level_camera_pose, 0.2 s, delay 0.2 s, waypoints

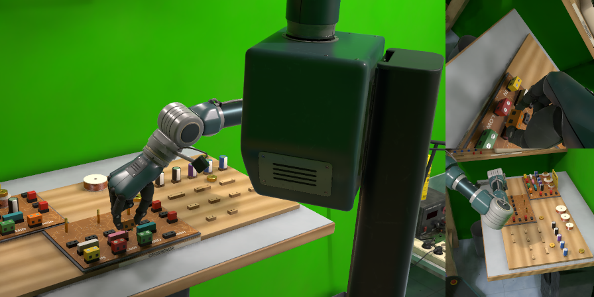R -162 623 1189, -14 98 17, -77 0 -63, 12, tips 15 27 124, 15 65 125, 7 45 63, -10 43 56, -22 42 51. Base. Camera 705, 2 36 93, 100 -4 0
R459656547486598517423500437012t500500500i500500500m500500500r500500500l500500500 B500500500

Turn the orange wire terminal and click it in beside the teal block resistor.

R474656557466583544422501438000t502519495i503481494l501500500 B499500500
